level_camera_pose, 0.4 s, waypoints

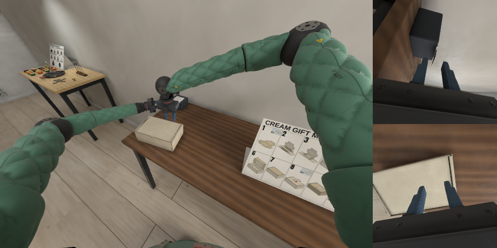R -93 463 567, 3 100 8, 94 0 -35, 40. L -185 552 867, 94 0 35, 0 -100 0, 30. Base. Head 0 41. Camera 625, 0 67 74, 100 0 0
R477616392503600508594500465040 L454638467594500535500400500030 B500500500 E500500

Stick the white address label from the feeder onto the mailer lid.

L458638468594500535500400500025
